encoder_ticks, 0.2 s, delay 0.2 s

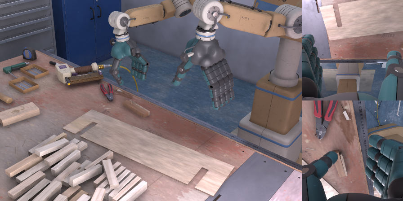R joints 18 46 65 -129 96 2, 454 -544 110, -8 14 -99, -97 23 12, 68, tips 0 -49 180, 43 45 183, 14 45 183, -14 45 183, -43 45 183. L joints 68 -13 45 4 -107 119, 627 -60 295, 0 0 -100, 0 -100 0, 156, tips 0 97 180, 43 -93 183, 14 -93 183, -14 -93 183, -43 -93 183. Torso joints 680. Camera 1590 529 886, -67 -55 -50, -65 76 3
2257,2567,2790,575,3139,2070,68,0,-49,180,43,45,183,14,45,183,-14,45,183,-43,45,183,2818,1905,2557,2099,833,3400,156,0,97,180,43,-93,183,14,-93,183,-14,-93,183,-43,-93,183,680

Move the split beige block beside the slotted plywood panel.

2347,2483,2678,480,3119,1955,69,0,-49,180,43,46,183,14,46,183,-14,46,183,-43,46,183,2817,1904,2558,2099,832,3400,156,0,97,180,43,-93,183,14,-93,183,-14,-93,183,-43,-93,183,680
